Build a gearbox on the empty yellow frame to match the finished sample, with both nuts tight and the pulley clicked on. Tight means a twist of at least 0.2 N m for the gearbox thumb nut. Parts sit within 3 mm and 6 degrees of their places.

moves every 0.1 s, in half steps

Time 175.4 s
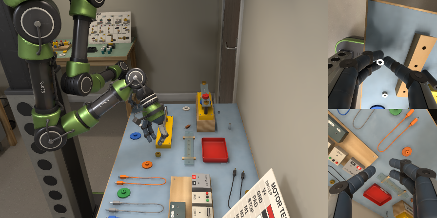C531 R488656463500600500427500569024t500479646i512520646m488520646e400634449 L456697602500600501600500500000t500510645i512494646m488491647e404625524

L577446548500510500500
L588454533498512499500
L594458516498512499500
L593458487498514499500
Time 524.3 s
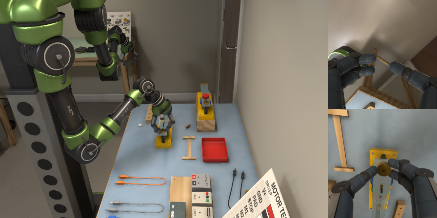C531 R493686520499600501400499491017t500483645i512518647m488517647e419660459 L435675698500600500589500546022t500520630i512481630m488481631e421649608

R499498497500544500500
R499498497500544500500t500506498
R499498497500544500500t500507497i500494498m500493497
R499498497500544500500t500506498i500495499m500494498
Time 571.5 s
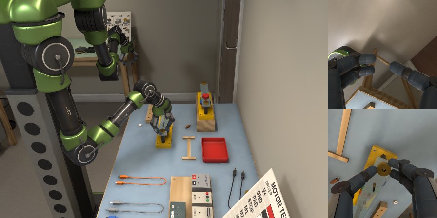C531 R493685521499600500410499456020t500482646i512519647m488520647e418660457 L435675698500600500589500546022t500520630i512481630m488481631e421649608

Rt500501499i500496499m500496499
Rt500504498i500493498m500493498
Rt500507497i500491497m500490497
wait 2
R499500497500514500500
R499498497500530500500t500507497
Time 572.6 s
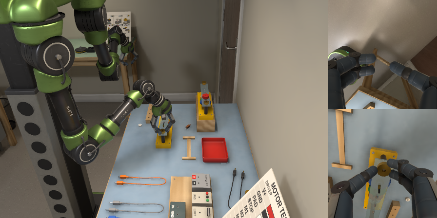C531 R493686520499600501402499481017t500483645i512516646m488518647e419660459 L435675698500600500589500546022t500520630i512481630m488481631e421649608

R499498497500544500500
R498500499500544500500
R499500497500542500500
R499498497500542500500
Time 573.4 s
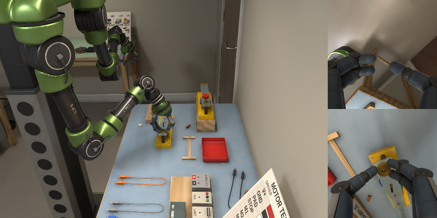C531 R493686520499600502406499533017t500483644i512516646m488518647e423659464 L435675698500600500589500546022t500520630i512481630m488481631e421649608

R499498497498544499500
R499498497500544500500
R499500497500542500500
R501500498500540500500
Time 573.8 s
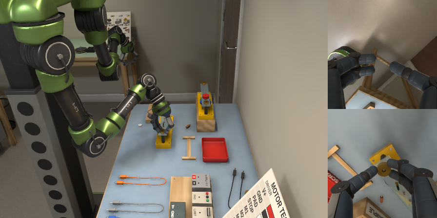C531 R493686520500600502418499557017t500483644i512516646m488518647e425658467 L435675698500600500589500546022t500520630i512481630m488481631e421649608

R501500498500528500500
hold
hold
hold
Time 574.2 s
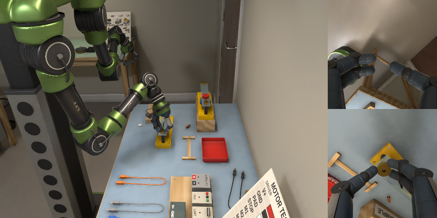C531 R492686519500600502425499566017t500483644i512517646m488518647e426658468 L435675698500600500589500546022t500520630i512481630m488481631e421649608

R501498498500486500500t500505499i500495499m500494499
R501498498500470500500t500502500i500498500m500498500
R501500498500460500500t500499500i500501500m500501500
R501500498500456500500t500498500i500502500m500502500
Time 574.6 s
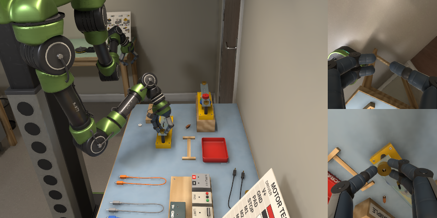C531 R493686520500600501417499556019t500483645i512518647m488519647e425658467 L435675698500600500589500546022t500520630i512481630m488481631e421649608

R498500499500456500500t500497499i500503499m500503499
R498500499500456500500t500496500i500503500m500504500
R498498499500456500500t500497500
R498498499501456498500t500497501i500503500m500502500
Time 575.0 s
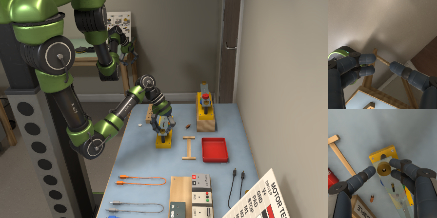C531 R493686520499600501405499532026t500479645i512521647m488523647e423659464 L435675698500600500589500546022t500520630i512481630m488481631e421649608

R498498499501456498500t500497501
R498500499501456498500
R498500499500456500500
R498498499500458500500t500499500
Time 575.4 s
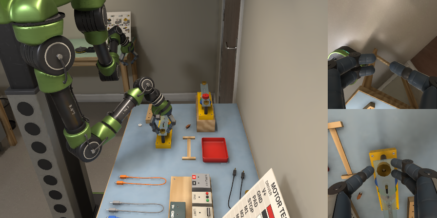C531 R493686520499600501400499506030t500476645i512523646m488523647e421659461 L435675698500600500589500546022t500520630i512481630m488481631e421649608

R498500499500458500500
R498500499502458501500
R498500499502456501500
R498498499503456499500
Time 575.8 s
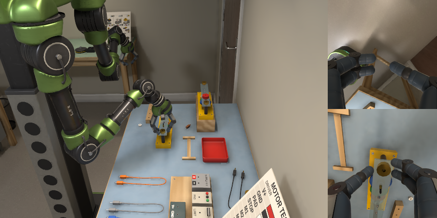C531 R493686520499600500402499480031t500476645i512523646m488523647e419660459 L435675698500600500589500546022t500520630i512481630m488481631e421649608

R498498499501456498500
R498500499501460498500
R498500499500472500500
hold
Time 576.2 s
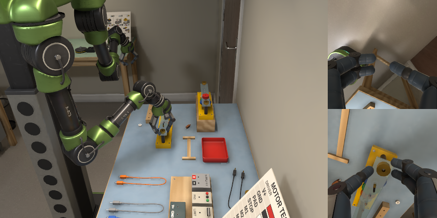C531 R493686520499600500409499458031t500476645i512523646m488523647e418660457 L435675698500600500589500546022t500520630i512481630m488481631e421649608

hold
hold
hold
Rt500505500i500495500m500495500
hold
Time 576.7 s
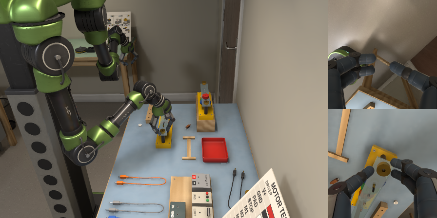C531 R493686520499600500410499456027t500478645i512521647m488521647e418660457 L435675698500600500589500546022t500520630i512481630m488481631e421649608

Rt500505500m500495500
Rt500505500i500495500m500494500
Rt500505500i500495500m500494500
Rt500500499i500495500m500499500
Rt500503498i500498499m500497498
Rt500507497i500496498m500494497
Ri500497498
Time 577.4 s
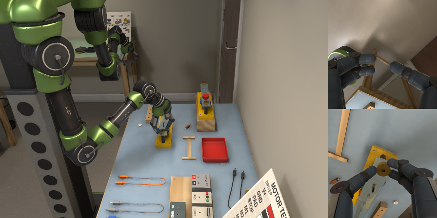C531 R493686520499600500410499456018t500482645i512517646m488517647e418660457 L435675698500600500589500546022t500520630i512481630m488481631e421649608

hold
Rm500495499
Ri500496499
hold
R499498497500514500500
R499498497500528500500
R499498497500538500500
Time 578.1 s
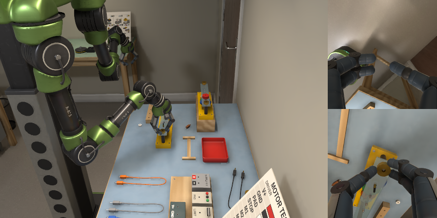C531 R493686520499600500407499462018t500482645i512517646m488518647e418660457 L435675698500600500589500546022t500520630i512481630m488481631e421649608

R499498497501542498500
R499498497501544498500
R499498497500544500500
R499498497500544500500
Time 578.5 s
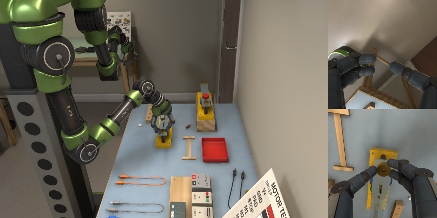C531 R493686520499600501401499487018t500483645i512517646m488518647e419660459 L435675698500600500589500546022t500520630i512481630m488481631e421649608

R498498499500544500500
R498498499500544500500
R499498497500544500500
R499498497500544500500i500495498m500493497
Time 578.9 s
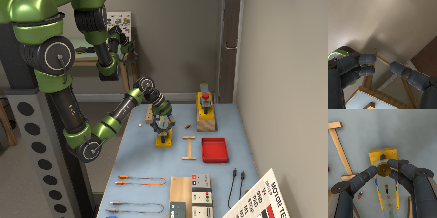C531 R493686520499600501401499514018t500483645i512517646m488518647e421659461 L435675698500600500589500546022t500520630i512481630m488481631e421649608

R500498500500544500500t500505499i500496499m500494498
R500498500498544499500
R499498497498542499500m500493498
R499498497500542500500t500506498i500494498
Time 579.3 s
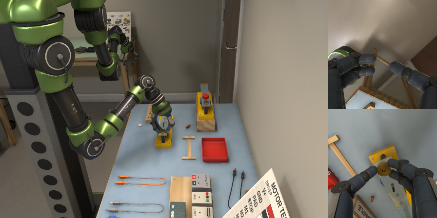C531 R493686520500600501408499539018t500483645i512517647m488518647e423659465 L435675698500600500589500546022t500520630i512481630m488481631e421649608

R499498497500544500500t500507497m500492497
R499498497500544500500
R498498499500542500500
R498496499500528500500
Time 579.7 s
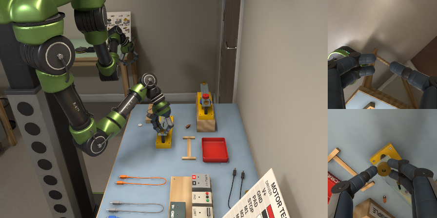C531 R492686520500600501421499562017t500483645i512517646m488517647e426658468 L435675698500600500589500546022t500520630i512481630m488481631e421649608

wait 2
Rt500505498i500495498m500493498
Rt500504499i500496498m500494498
hold
R501498498500494500500t500502499i500498499m500497499
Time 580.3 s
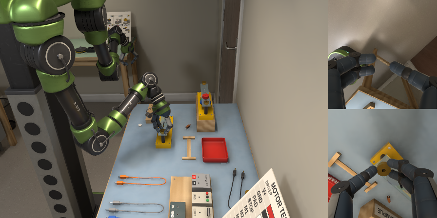C531 R492686520500600501425499566018t500482645i512517646m488517647e427658469 L435675698500600500589500546022t500520630i512481630m488481631e421649608

R501498498500480500500t500501500i500500501m500499500
R501498498500466500500t500499500i500501500m500502500
R499498497500458500500t500497500i500502500m500503500
R499500497500456500500t500496500i500503500m500504500
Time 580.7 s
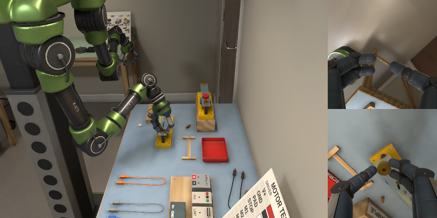C531 R493685520500600501415499553021t500481645i512520647m488519647e425658467 L435675698500600500589500546022t500520630i512481630m488481631e421649608

R498500499500456500500t500496500i500503500m500504500
R498500499500456500500i500503500
R498500499500456500500t500498500
R498500499502458501500t500498500
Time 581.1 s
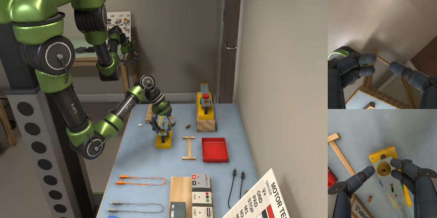C531 R493686520499600500404499529029t500477645i512523647m488523647e423659464 L435675698500600500589500546022t500520630i512481630m488481631e421649608

R499498497503458499500
R499498497503458499500
R496498498501456498500
R498498499501456498500
